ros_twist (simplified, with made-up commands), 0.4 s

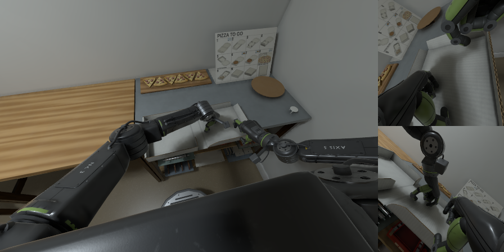R 349 -316 891, 40 9 -91, 89 22 41, 31, tips 16 15 107, 16 78 108, 6 44 74, -10 40 66, -22 39 60. L 448 -226 823, -7 9 -99, -62 77 12, 31, tips 16 -16 107, 16 -79 108, 6 -44 74, -10 -40 66, -21 -39 60. Base. Head -13 56. Camera 88 -18 1433, 54 -12 -83, -22 -97 0

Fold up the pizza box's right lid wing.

right_twist: {linear: {x: 0.000, y: 0.022, z: 0.002}, angular: {x: 0.00, y: 0.00, z: 0.04}}
right_gripper: {position: 0.030}
right_thumb: {thumb_x: 0.000, thumb_y: 0.000, thumb_z: 0.000}
right_index: {index_x: 0.000, index_y: 0.000, index_z: 0.000}
right_middle: {middle_x: 0.000, middle_y: 0.000, middle_z: 0.000}
right_ring: {ring_x: 0.000, ring_y: 0.000, ring_z: 0.000}
right_little: {little_x: 0.000, little_y: 0.000, little_z: 0.000}
left_twist: {linear: {x: 0.002, y: 0.000, z: 0.029}, angular: {x: 0.00, y: 0.00, z: 0.00}}
left_gripper: {position: 0.032}
left_thumb: {thumb_x: 0.000, thumb_y: 0.000, thumb_z: 0.000}
left_index: {index_x: 0.000, index_y: 0.003, index_z: 0.000}
left_middle: {middle_x: 0.000, middle_y: 0.000, middle_z: 0.000}
left_ring: {ring_x: 0.000, ring_y: 0.000, ring_z: 0.000}
left_little: {little_x: 0.000, little_y: 0.000, little_z: 0.000}
cmd_vel: {linear: {x: 0.000, y: 0.000}, angular: {z: 0.000}}
head: {pan: 0.00, tilt: 0.00}
